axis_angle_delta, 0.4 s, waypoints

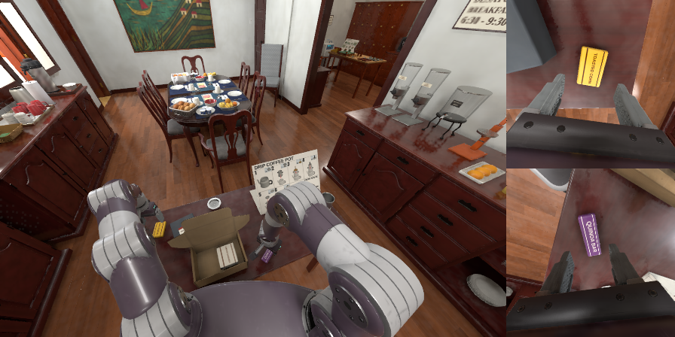R 327 -79 97, 12 -8 -99, 59 81 1, 56. L 468 501 101, 0 0 -100, -14 99 0, 77. Base. Camera 25 1 883, 72 -1 -69, -2 -100 0

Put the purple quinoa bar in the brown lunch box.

right position: 0.8 -0.6 -7.9; rotation: -0.15 0.99 0.02 0.6
left position: 0.0 0.0 0.0
base: 0.0 0.0 0.0
